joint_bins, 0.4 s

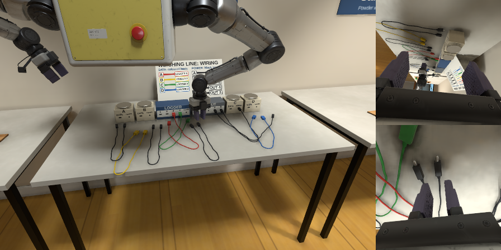R joints 53 55 -111 123 40 -65 60, 272 -243 801, 0 0 -100, 41 -91 0, 24. L joints 39 111 -76 139 104 -38 -66, 223 384 1029, 8 -46 -88, 99 17 0, 94. Torso joints 431. Base. Camera -706 -210 1270, 88 3 -47, 2 -100 -2

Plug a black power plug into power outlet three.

126 126 128 123 127 131 127 66 128 128 128 128 128 128 128 255 128 128 128 128
